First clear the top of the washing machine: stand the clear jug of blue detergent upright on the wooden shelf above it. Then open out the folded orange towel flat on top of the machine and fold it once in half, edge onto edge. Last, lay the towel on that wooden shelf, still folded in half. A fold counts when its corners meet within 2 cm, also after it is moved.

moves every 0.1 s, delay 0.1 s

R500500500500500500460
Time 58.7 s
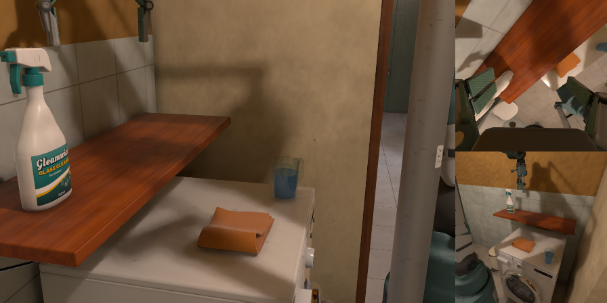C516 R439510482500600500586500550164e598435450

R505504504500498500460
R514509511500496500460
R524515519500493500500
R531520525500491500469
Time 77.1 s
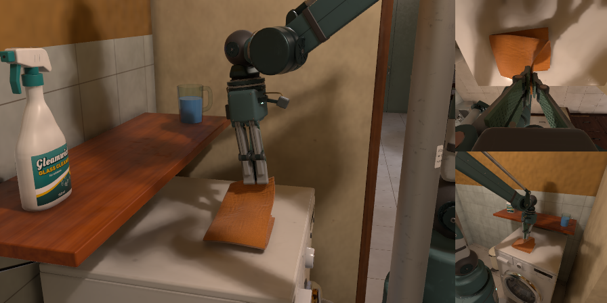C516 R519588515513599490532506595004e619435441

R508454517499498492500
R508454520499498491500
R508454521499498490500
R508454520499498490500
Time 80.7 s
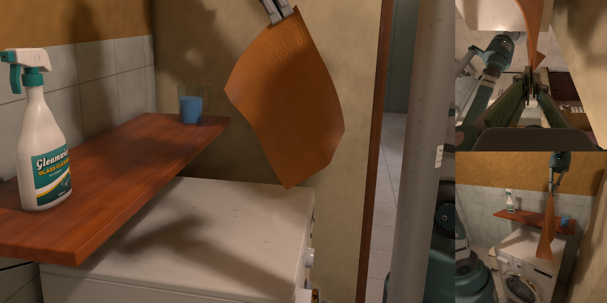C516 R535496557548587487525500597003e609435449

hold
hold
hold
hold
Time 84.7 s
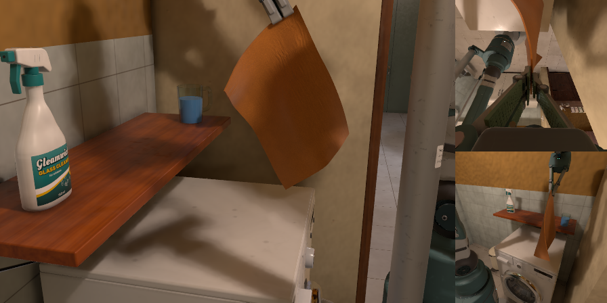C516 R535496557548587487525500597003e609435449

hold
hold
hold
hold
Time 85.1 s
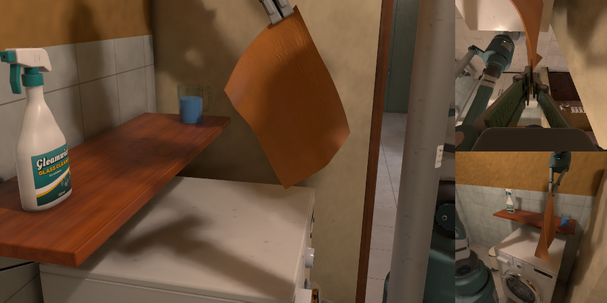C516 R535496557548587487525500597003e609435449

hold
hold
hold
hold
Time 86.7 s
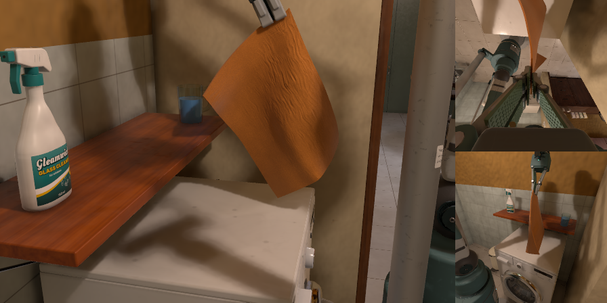C516 R526497528543590491520500598003e621435439

R484503449497499505500
R485503449497499505500
R486503448497499505500
R488504448497499505500
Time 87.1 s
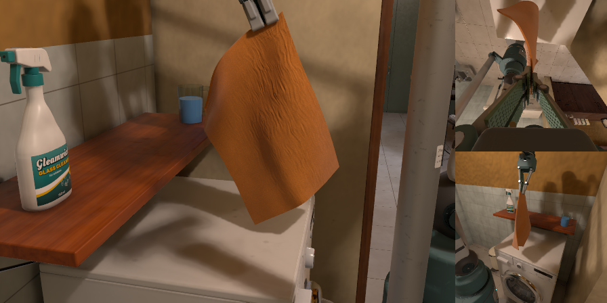C516 R520498508539592492517501598003e632437435

R488505448496499504500
R490505448495499501500
R491505448495499500500
R491505447495499500500
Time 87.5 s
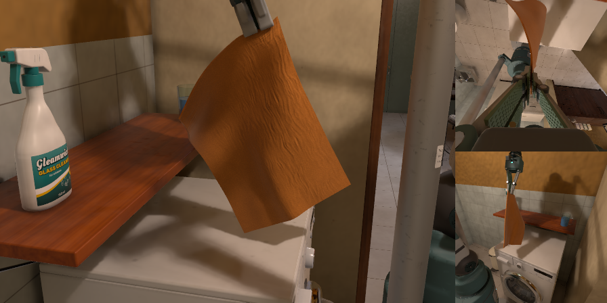C516 R515501483537593493514502599003e640438437

R492506447496499500500
R492507447496499499500
R493508448495499499500
R492511449494498500500
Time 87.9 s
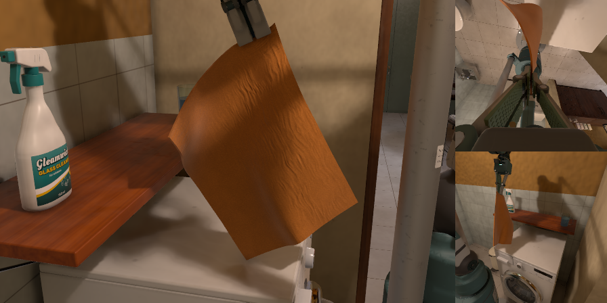C516 R511504459538592493511503599003e642438442

R493519452495498500500
R493527456495499499500
R493536464494500499500
R493543473493501500500
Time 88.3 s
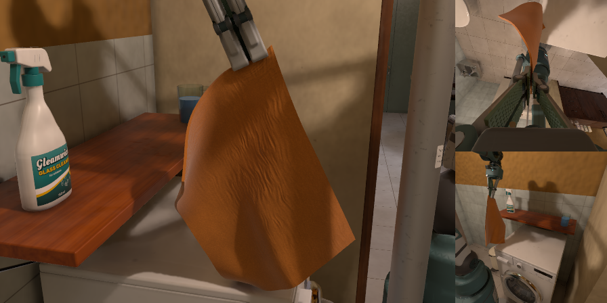C516 R508513439540591491507506600003e640438447

R495549484494501500500
R496551492495501500500
R496552497496501501500
R497552500497501501500
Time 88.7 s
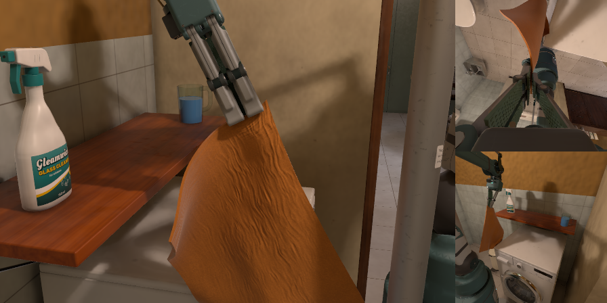C516 R506535433542589484509514599003e633437448

R498552501497501501500
R497552501497500501500
R498551501497500501500
R497551501498500501500
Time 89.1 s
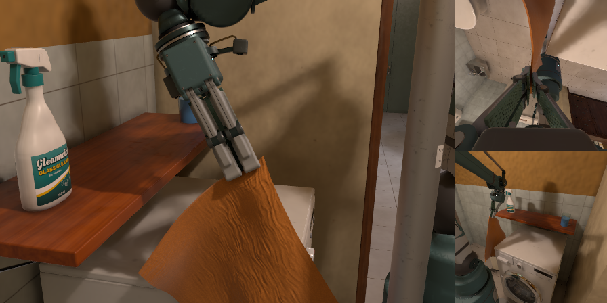C516 R505559433542588479510519598003e624435447

R497551501498500501500
R497552501498500501500
R497551502498501501500
R497551502498501501500
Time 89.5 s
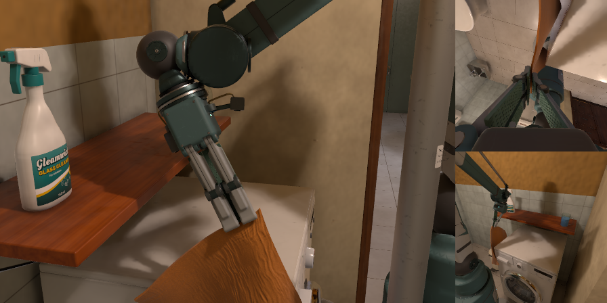C516 R504583434542587475510523597003e609435447

R497551504498500502500
R496547509498500502500
R495534522498498505500
R493520533498495510500
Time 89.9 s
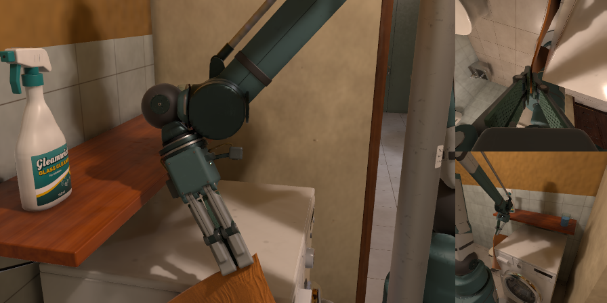C516 R503605437541586470510528595003e589436449

R493507540499494514500
R493499543500494514500
R495496544500494514500
R497498544500496513500
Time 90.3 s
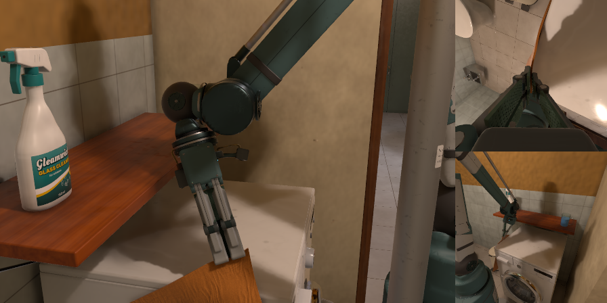C516 R500608454527591468498534594003e591436452

R500501545499501509500
R502503544497505505500
R504505545496507503500
R505506545496507502500
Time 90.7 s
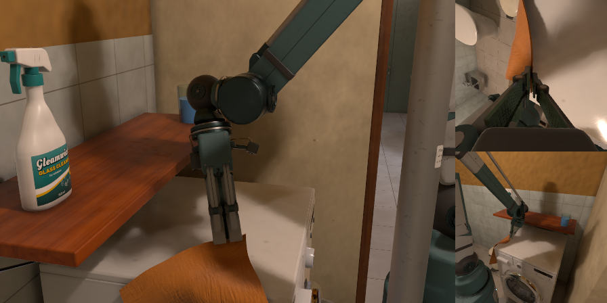C516 R500609474513591461497540591003e594436454

R506507546496508502500
R506507547496508502500
R507507547496508502500
R506508548496508502500
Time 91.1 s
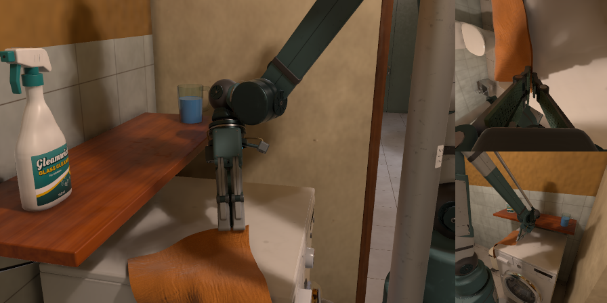C516 R503611492504587452505548587003e588437464

R508508547495509502500
R510507547495509502500
R516506544496509502500
R522505540497508501500
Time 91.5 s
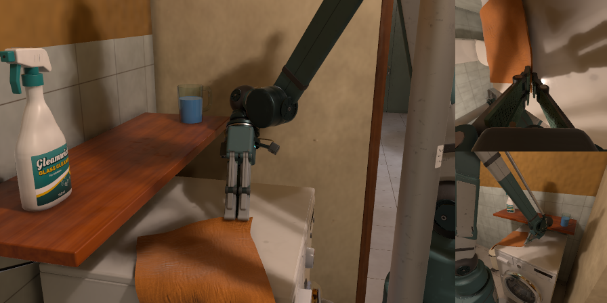C516 R508615515490581442514558580003e582441479

R528505535500507500500
R532504531501506498500
R535503527502505497500
R537503524502504497500
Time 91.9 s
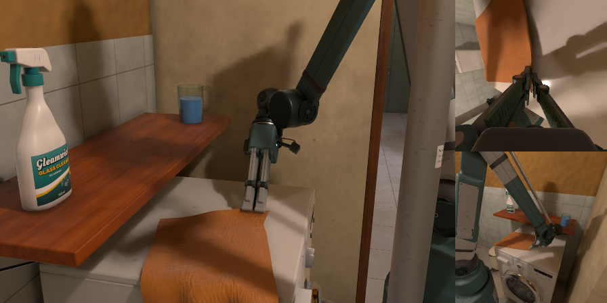C516 R521617529481578441522562575004e585443488

R538502522502504498500
R538502521503505498500
R533502518503504497500
R525502514503503497500
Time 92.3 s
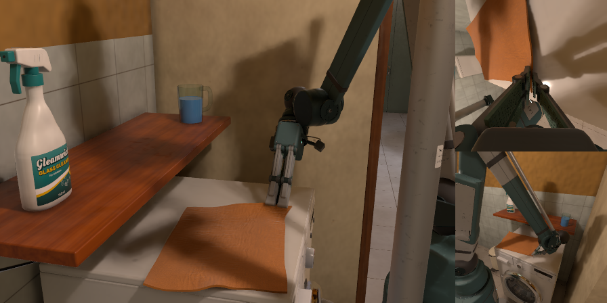C516 R535618538476578443527562574005e592443491

R514502509503501497500
R506501503
R501501500
hold
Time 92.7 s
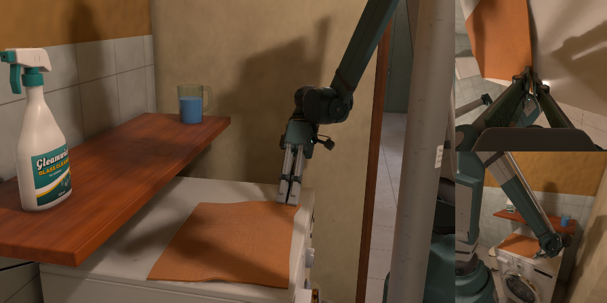C516 R543618542475580445530560574005e594442491

hold
hold
hold
R500501500501500499513
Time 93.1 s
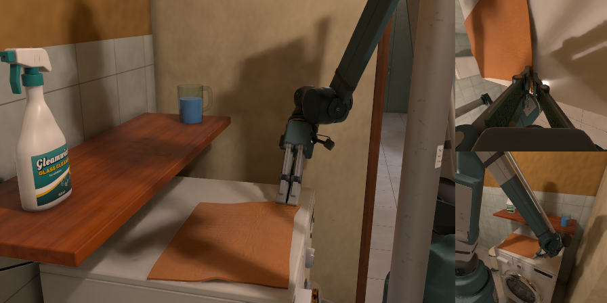C516 R542618542476580445530560574005e594442491

hold
hold
hold
hold
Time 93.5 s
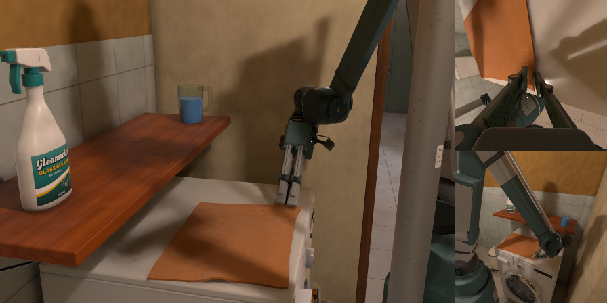C516 R543619542476580445530560574018e594442491

hold
hold
R501489506501500500540
R501478510501500499540
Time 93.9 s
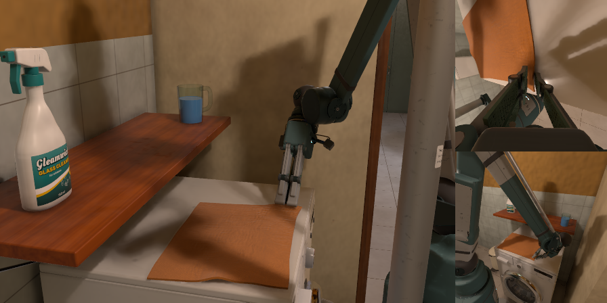C516 R542619542476581446531559575018e594442491

R497473499502498498540
R489474485506497497540
R483478471510497497540
R480483465512497497540
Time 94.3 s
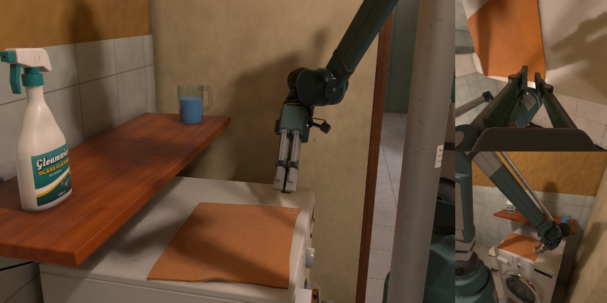C516 R540607540482585451530552580020e598438477

R480486463512497497540
R480487463512497498529
R480488464511497499500
R482490465510497499500
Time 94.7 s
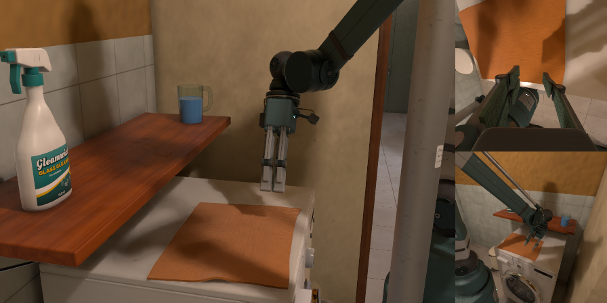C516 R532601526490593465529536589058e608435451

R483492467509498499500
R483493468508498500500
R483494468508499500500
R484496468507499501500
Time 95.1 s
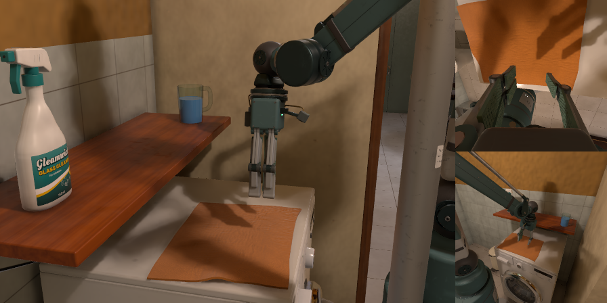C516 R523597510496598482526518595076e621436437

R485497469507499501500
R485498469507500501500
R485500468506500502500
R486500469506500502500
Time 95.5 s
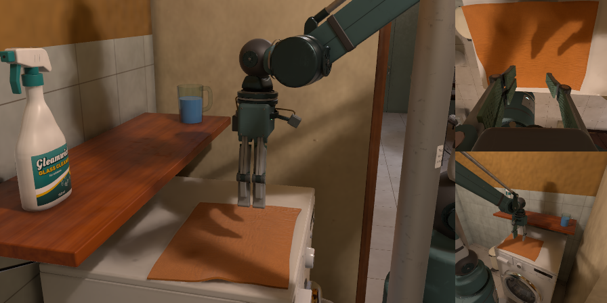C516 R517596498498600495525506597076e633437434

R486501469506500501500
R486502470505500501500
R485502470505500501500
R486501470505500501500
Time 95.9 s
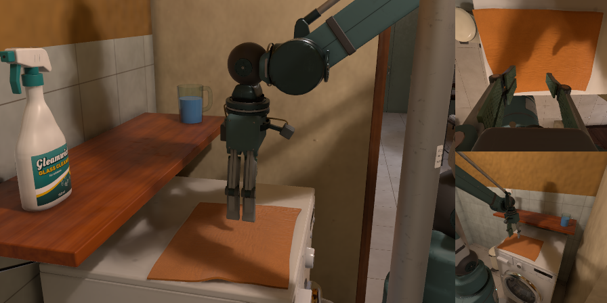C516 R510596483499600508525492597076e639438438

R486502469505500501500
R487502470505499501500
R488502473504499500500
R491502478503500500500
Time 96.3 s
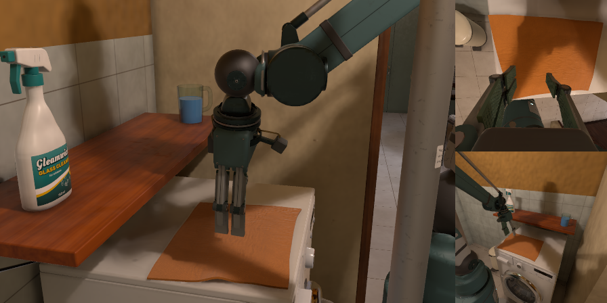C516 R504597470498598520524481595076e637437445

R494501488
R498500496
hold
hold
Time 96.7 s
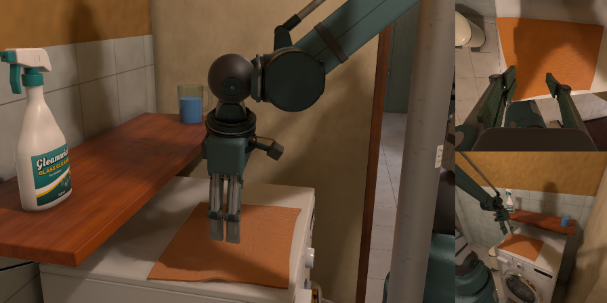C516 R502597465499597522525479595076e634437447

R504508506496500500540
R508516513493499500540
R512522518491499499540
R514524520490499499540
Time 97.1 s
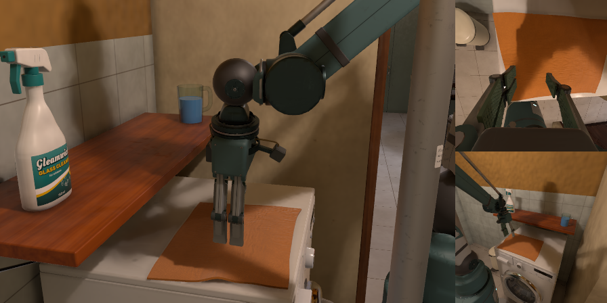C516 R504602469498599514524486596076e633436445

R513525519491499499540
R512524516493499499530
R508523511496499498500
R505522506
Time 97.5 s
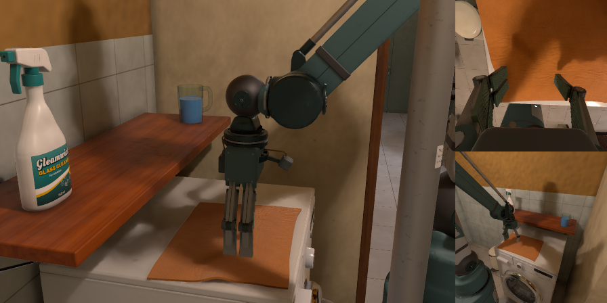C516 R510613477499600500522501598117e624435443

R502521502
R502519500
R499513493501501499500
R496505484500503500500
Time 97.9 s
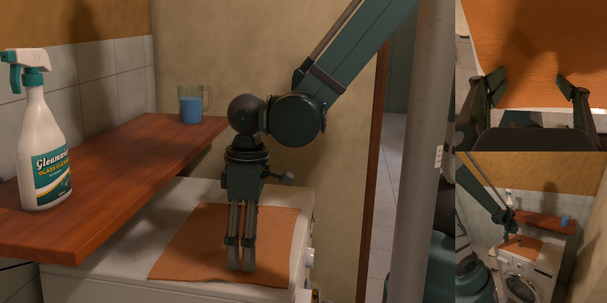C516 R511622477500600500522500598124e612435447

R495502479500504500500
R495503479500503500500
R497503485499502500500
R499502493
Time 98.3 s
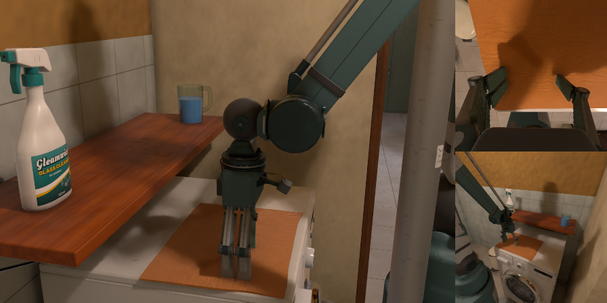C516 R509622470500600501526499597124e611435447

hold
hold
R500501500499500500507
R500492499
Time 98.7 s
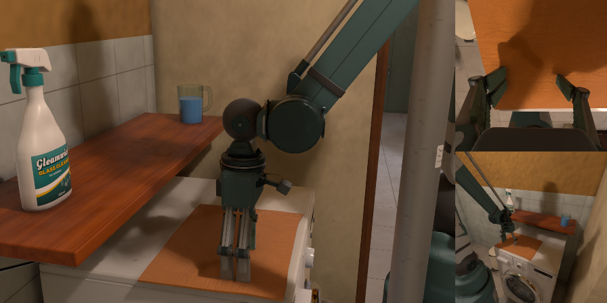C516 R509622469500600500527500596124e611435447

R499481498501500500500
R496474495504499500500
R492473490507499500500
R489478485510499500500
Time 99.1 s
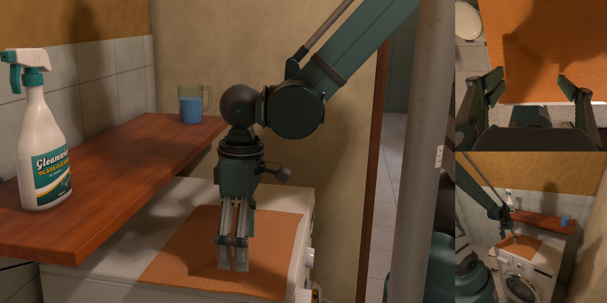C516 R507613467500600504526496596132e620435446

R487485483512499501500
R485489482513499501500
R485489481513499500500
R486490482511498500500
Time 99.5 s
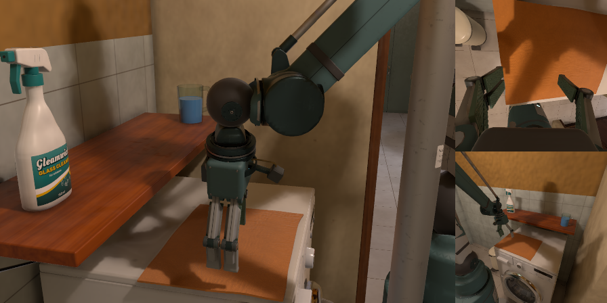C516 R502606459500597524525477594132e623435448

R490492487508499500500
R494495492505499500500
hold
R499500500
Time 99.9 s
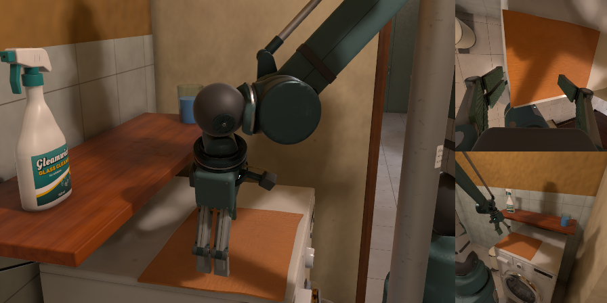C516 R498603454500593536523465591132e616435448

hold
hold
R495508495501500500460
R490517490502500500460
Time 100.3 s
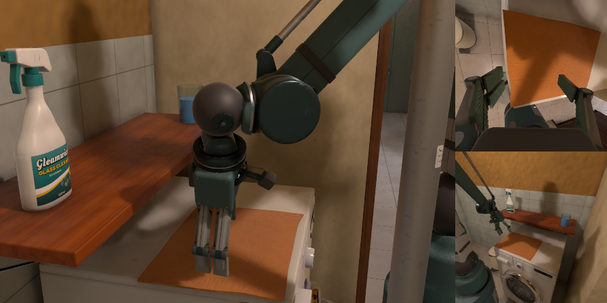C516 R497604454500593536523465591132e616435448

R488523490502500499460
R491526493501500499500
R494527497
R499525501499501500460
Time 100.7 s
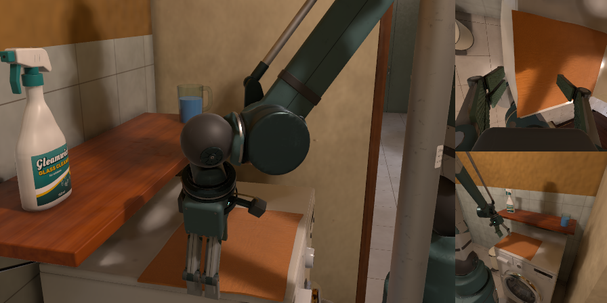C516 R493615451500592539523462590118e599435445

R501519505499501500476
R501512506
R502501506
R502492506
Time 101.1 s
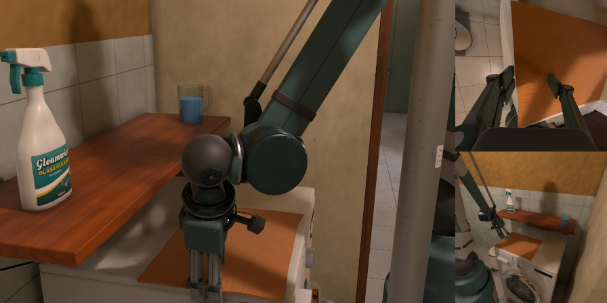C516 R493622453501592539524462590084e588436443

R502486506
R500485505
R502486506
R502489507
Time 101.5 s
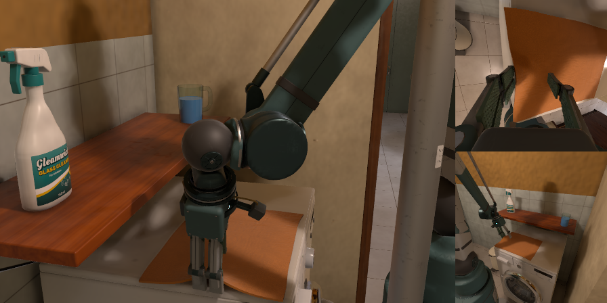C516 R494616455501593538524463590084e596435445

R502493505
hold
hold
hold
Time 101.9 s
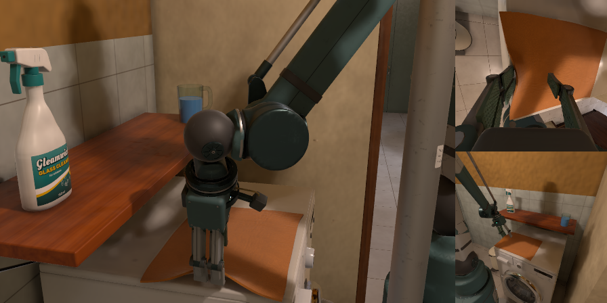C516 R494614457501592538524463590084e601435446

hold
hold
R500500500500500500460
R500500500500500500460
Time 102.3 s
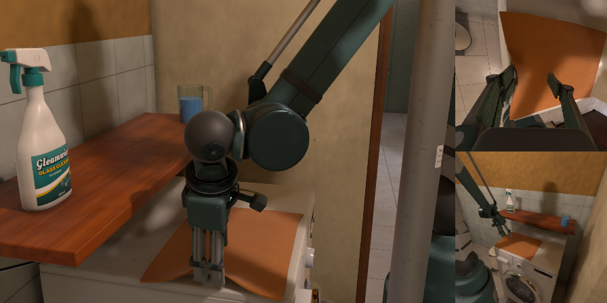C516 R494614457501592538524463590084e600435446

R500500500500500500460
R500500500500500500460
R500500500500500500460
R500500500500500500460
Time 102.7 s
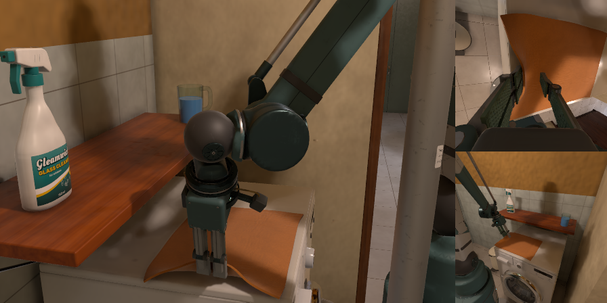C516 R494614457501592538524463590044e600435446

R500500500500500500460
R500500500500500500465
hold
hold
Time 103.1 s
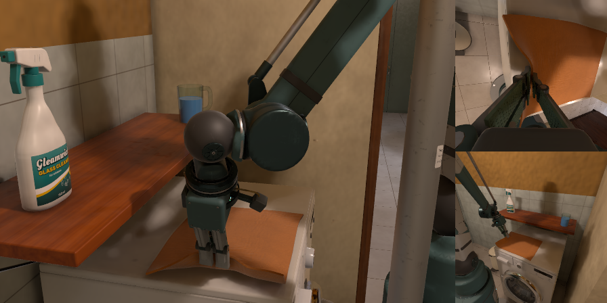C516 R494614457501592538524463590003e600435446

hold
hold
hold
hold
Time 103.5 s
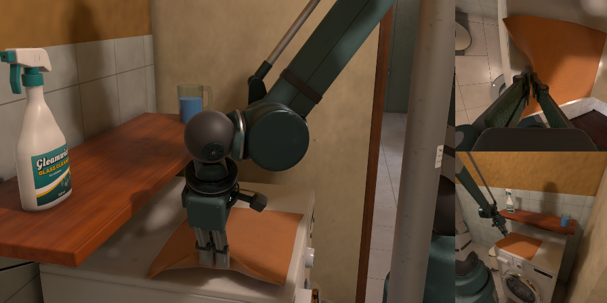C516 R494614457501592538524463590003e600435446

hold
hold
hold
hold
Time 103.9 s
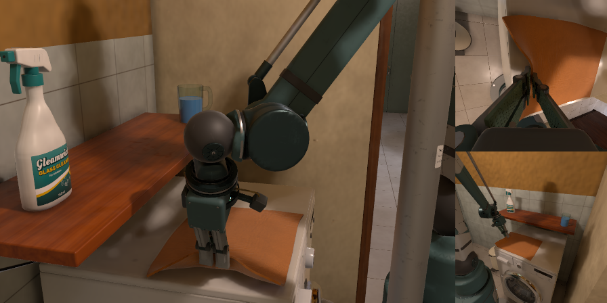C516 R494614457501592538524463590003e600435446

hold
hold
hold
hold
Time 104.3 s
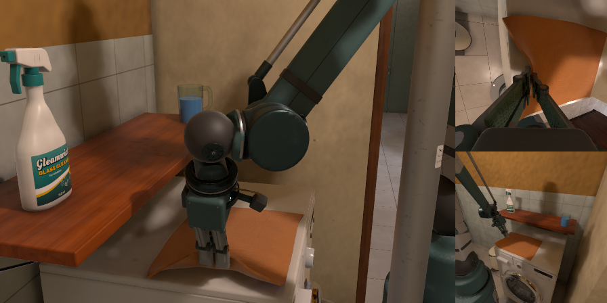C516 R494614457501592538524463590003e600435446

hold
hold
hold
hold
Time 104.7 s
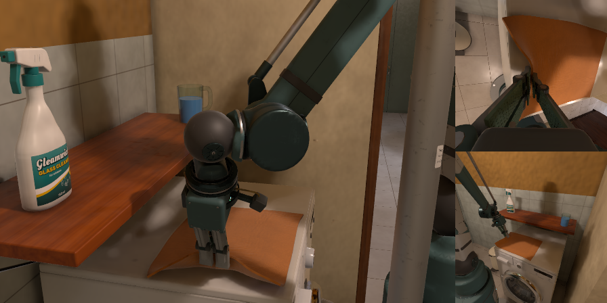C516 R494614457501592538524463590003e600435446

R501493506496500501500
R503485512491500502500
R505480517488499503500
R505478519488499505500
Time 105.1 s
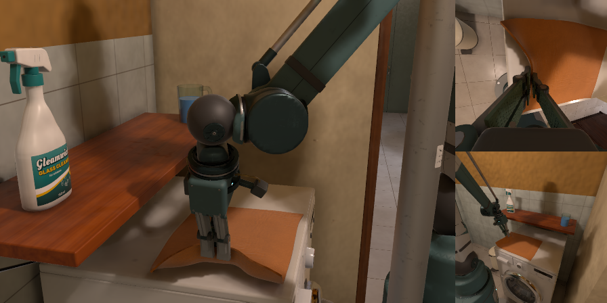C516 R495609460500596529524472593003e608435447

R505479521488500505500
R506481521489500505500
R505483522489500504500
R506486522490500504500
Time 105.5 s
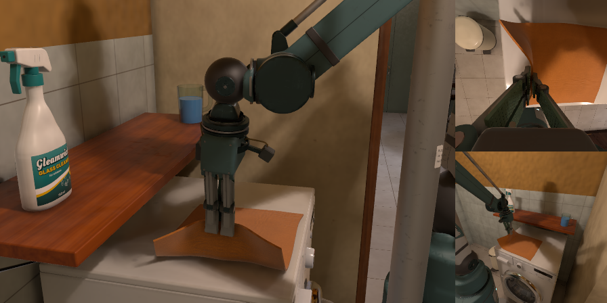C516 R498600469494599509525493597003e628436445

R505490522490500503500
R506491522490500503500
R506493523489500503500
R506496523489501503500
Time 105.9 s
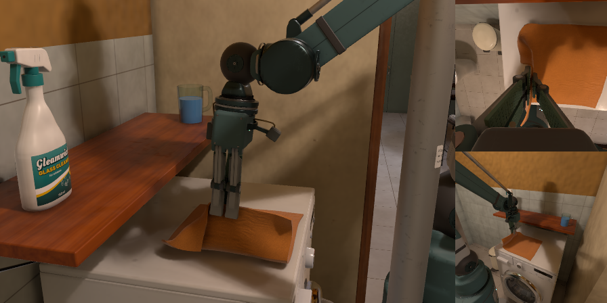C516 R500595479488599490524512596003e633437439

R505497524489501502500
R506498525489500502500
R507500525489499502500
R507501528489500501500
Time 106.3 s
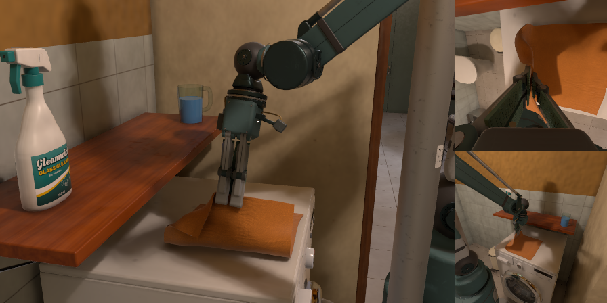C516 R503594490482594472523532592003e626436437

R508504534489500501500
R509507539490499501500
R510510542490499500500
R511513545490500500500
